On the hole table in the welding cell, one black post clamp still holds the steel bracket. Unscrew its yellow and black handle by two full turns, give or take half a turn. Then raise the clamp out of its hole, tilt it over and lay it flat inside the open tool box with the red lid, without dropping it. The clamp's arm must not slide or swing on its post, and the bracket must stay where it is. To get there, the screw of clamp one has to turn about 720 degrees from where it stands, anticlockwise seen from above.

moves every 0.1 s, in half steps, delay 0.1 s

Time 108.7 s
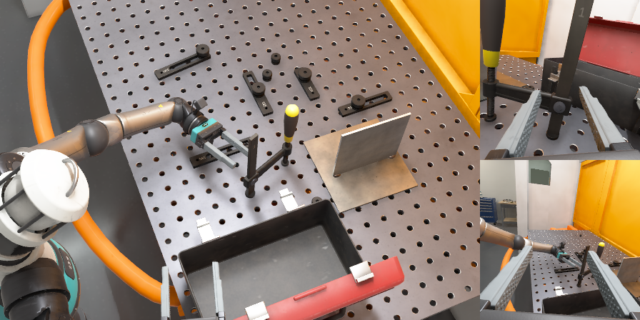C558 R477782368491508599600499509080e456839300 L501857473573501432434475429055e407833474

L501496488531510477500
L503496492518504487500
hold
L498502501500500500500
hold
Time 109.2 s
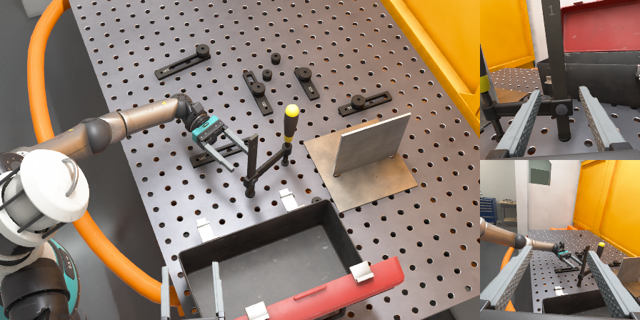C558 R477782368491508599600499509080e456839300 L501856471570504429429499430055e409831474

hold
hold
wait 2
L500504500
hold
hold
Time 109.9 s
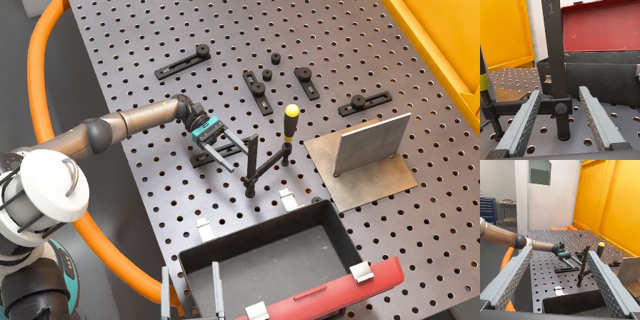C558 R477782368491508599600499509080e456839300 L501856471570504428428498430055e410831474

hold
L508500492
L519500483
L526500475
L527502473
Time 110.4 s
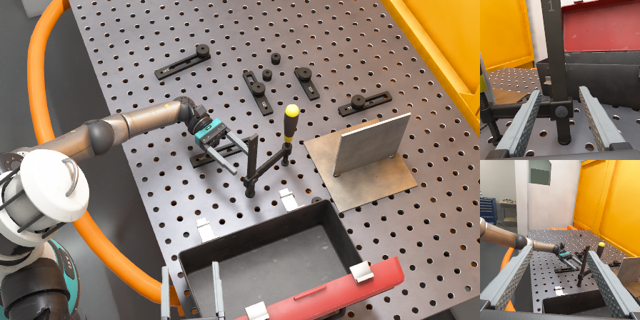C558 R477782368491508599600499509080e456839300 L503856470570504428428499430055e411832473

L526502475
L522500479
L513500490
hold
L500500500
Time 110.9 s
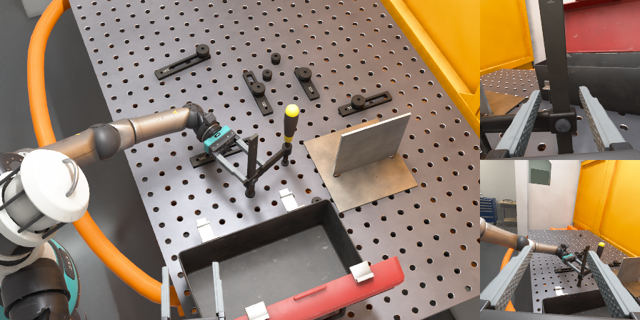C558 R477782368491508599600499509080e456839300 L509856464570504428428499430055e415832470

L500500500500500500460
L500500500500500500460
L500500500500500500460
L500500500500500500460
L500500500500500500466
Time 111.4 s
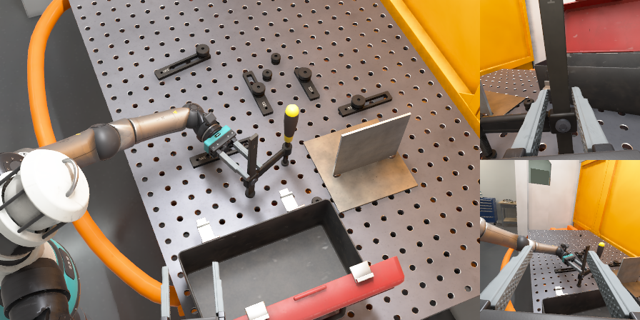C558 R477782368491508599600499509080e456839300 L509856464570504428428499430034e415832470

L500500500
hold
hold
L500496500
L499492498
L499486498501500497500
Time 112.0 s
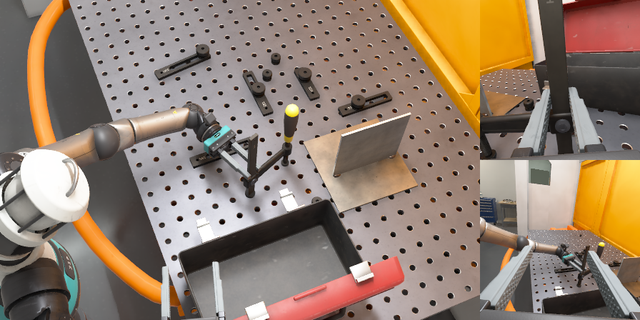C558 R477782368491508599600500509080e456839300 L509856464570504428428499430024e414832470

L499482498
L498480501
hold
hold
hold
